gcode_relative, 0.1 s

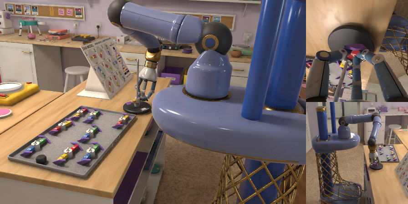R 344 -306 814, 14 24 -96, -86 51 0, 6, tips 0 -22 146, 5 2 146, -5 2 146. Base. Camera 83 822 1270, 17 -91 -38, -98 -20 4

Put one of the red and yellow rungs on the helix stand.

G91 G1 X-0.1 Y1.0 Z-2.2 A0.0 B0.0 C0.0 S18.5
